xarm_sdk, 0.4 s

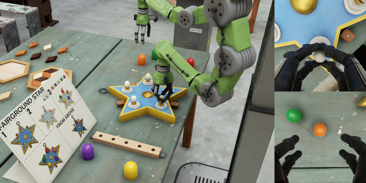R 559 -388 176, 0 0 -100, 0 100 0, 82, tips 18 -49 147, 18 49 147, -18 49 147, -18 -49 147. L 318 35 90, 0 1 -100, -83 -56 0, 0, tips 19 4 146, 18 -6 146, -18 -5 146, -18 5 146. Base. Camera 29 1187 941, 28 -77 -57, -94 -34 0
right.set_servo_cartesian([559.0, -388.0, 176.0, 179.9, -0.1, 180.0])
right.set_gripper_position(550)
right.move_thumb(18.4, -49.0, 146.6)
right.move_index(18.4, 48.6, 146.8)
right.move_middle(-18.4, 48.6, 146.8)
right.move_ring(-18.4, -48.7, 146.8)
left.set_servo_cartesian([318.3, 35.1, 89.7, -179.8, 0.5, -55.9])
left.set_gripper_position(0)
left.move_thumb(18.9, 3.9, 146.0)
left.move_index(18.4, -6.1, 146.3)
left.move_middle(-18.4, -4.9, 145.8)
left.move_ring(-18.4, 5.2, 146.0)
base.move(0.0, 0.0, 0.0)

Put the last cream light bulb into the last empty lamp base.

right.set_servo_cartesian([559.0, -388.1, 175.6, 180.0, -0.1, 180.0])
right.set_gripper_position(552)
right.move_thumb(18.4, -49.2, 146.6)
right.move_index(18.4, 49.0, 146.8)
right.move_middle(-18.4, 49.0, 146.8)
right.move_ring(-18.4, -49.0, 146.8)
left.set_servo_cartesian([318.2, 35.0, 89.5, -179.9, 0.5, -55.7])
left.set_gripper_position(133)
left.move_thumb(18.0, 19.4, 146.4)
left.move_index(18.4, -19.1, 146.3)
left.move_middle(-18.4, -19.0, 146.3)
left.move_ring(-18.4, 19.4, 146.5)
